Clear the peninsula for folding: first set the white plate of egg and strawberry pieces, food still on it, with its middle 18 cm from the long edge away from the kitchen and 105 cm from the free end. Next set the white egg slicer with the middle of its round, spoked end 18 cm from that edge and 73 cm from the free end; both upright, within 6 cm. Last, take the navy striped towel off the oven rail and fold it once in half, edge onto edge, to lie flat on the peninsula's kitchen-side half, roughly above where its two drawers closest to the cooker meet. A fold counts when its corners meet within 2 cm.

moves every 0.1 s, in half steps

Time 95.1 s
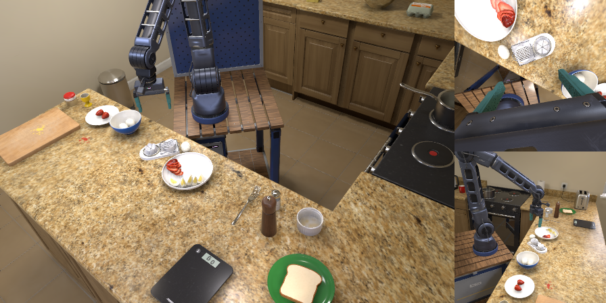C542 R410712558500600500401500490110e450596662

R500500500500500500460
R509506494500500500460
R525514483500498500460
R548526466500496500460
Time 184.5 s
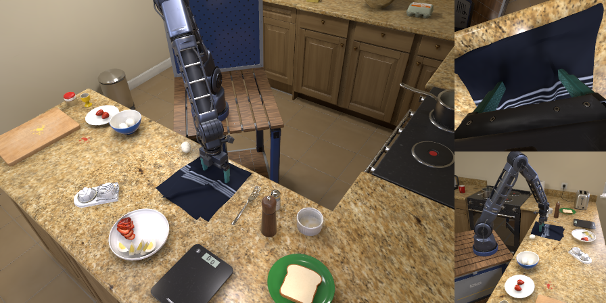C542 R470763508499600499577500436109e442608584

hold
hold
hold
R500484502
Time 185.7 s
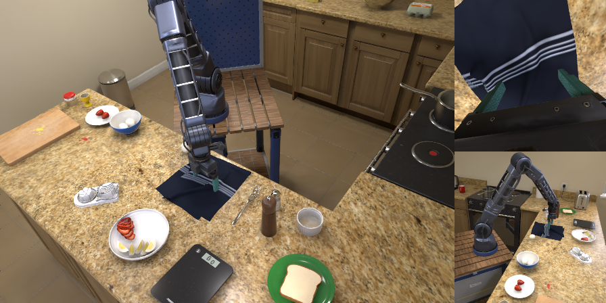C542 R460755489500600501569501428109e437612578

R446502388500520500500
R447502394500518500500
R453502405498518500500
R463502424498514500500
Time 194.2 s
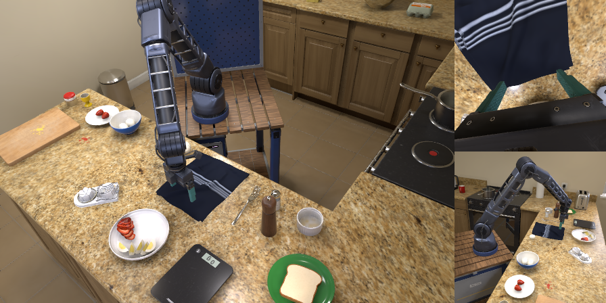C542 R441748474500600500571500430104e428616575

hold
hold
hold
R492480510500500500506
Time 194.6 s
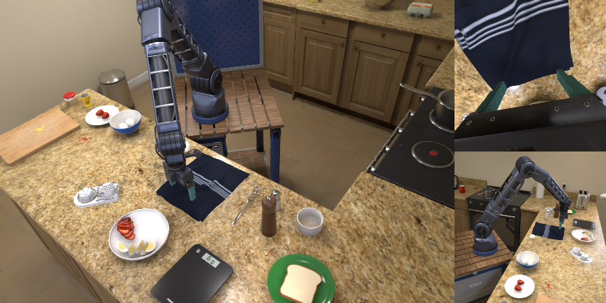C542 R441747474500600500572500430104e428616575

R482458522
R468426537
R458408547
R449398561500502500500
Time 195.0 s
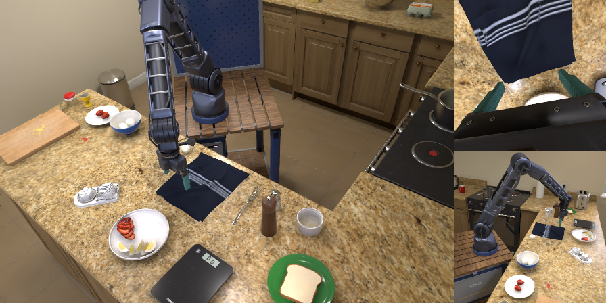C542 R436735480500600500572500430110e429611584

R441402573500506500500
R433416586500512500500
R427432596502518500500
R421448605502522500500
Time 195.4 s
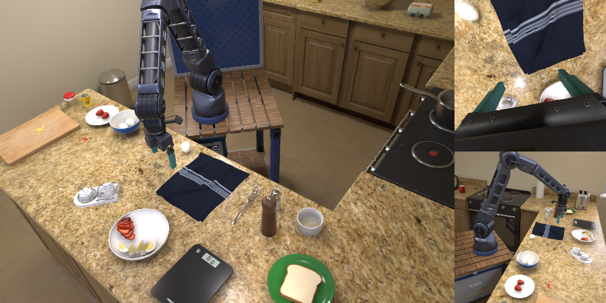C542 R425722494500600500566500425110e433603602

R419458609502526500500
R417464610500526500500
R419466609500526500500
R421468607500526502500
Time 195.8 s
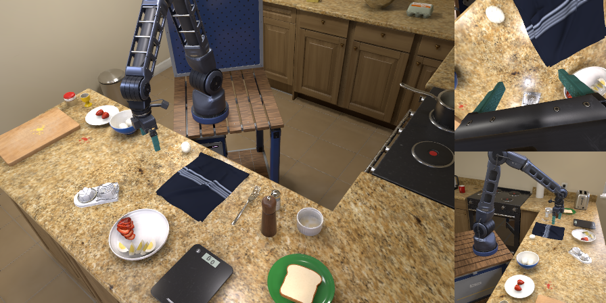C542 R411715513500600500554499416110e440598617

R430470599502524502500
R442476579502520500500
R457482559502514500500
R474490534
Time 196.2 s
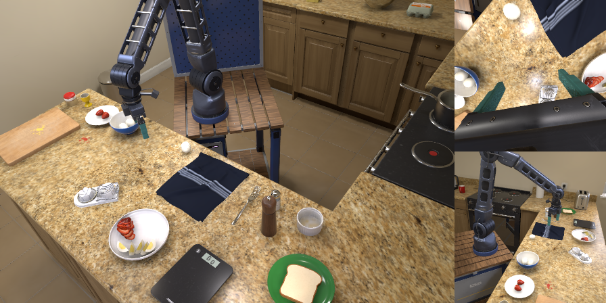C542 R402712525500600500545500411110e446596627

hold
R497498505
hold
hold
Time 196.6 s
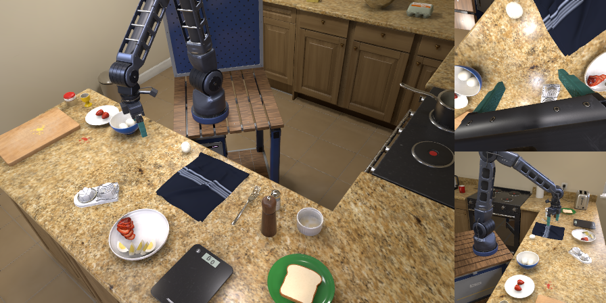C542 R400711527500600500544500410110e447595628

hold
hold
hold
hold
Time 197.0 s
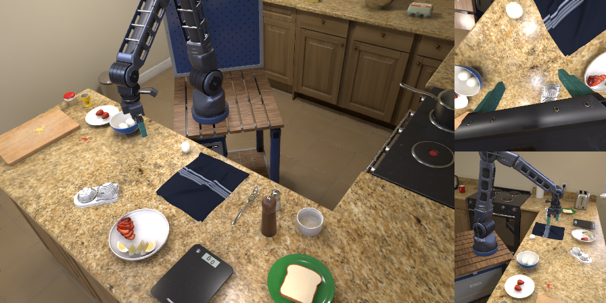C542 R400711527500600500544500410110e447595628

hold
hold
hold
hold
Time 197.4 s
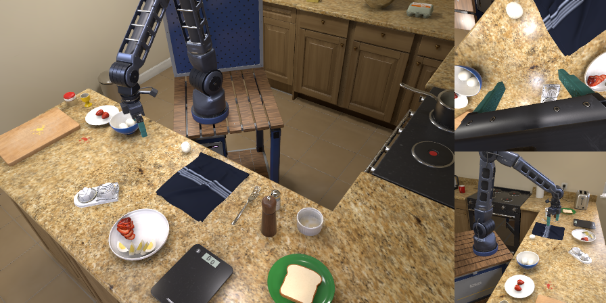C542 R400711527500600500544500410110e447595628

done
